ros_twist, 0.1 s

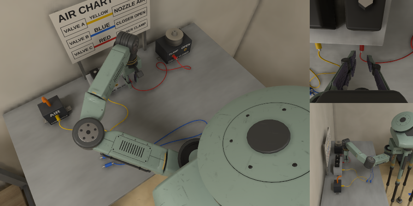R 712 -39 942, 1 0 -100, 4 -100 0, 30. Base. Camera 154 213 1779, 41 -28 -87, -56 -83 1

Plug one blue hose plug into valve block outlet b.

twist: {linear: {x: -0.185, y: 0.157, z: 0.032}, angular: {x: -0.05, y: 0.02, z: 0.72}}
gripper: {position: 0.030}
cmd_vel: {linear: {x: 0.000, y: 0.000}, angular: {z: 0.00}}
